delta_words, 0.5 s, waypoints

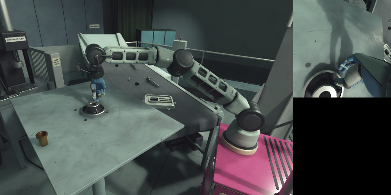R -218 401 729, 10 79 -60, -12 61 78, 22, tips 12 22 105, 20 56 105, 5 57 105, -8 34 55, -18 33 50. Camera 1304, 3 45 89, 100 -6 0

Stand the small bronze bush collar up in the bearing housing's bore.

R right 6 up 38 tipaway 5 cw 2 tipleft 13 open 27t500483499i500516500m500516500r500500499l500500499
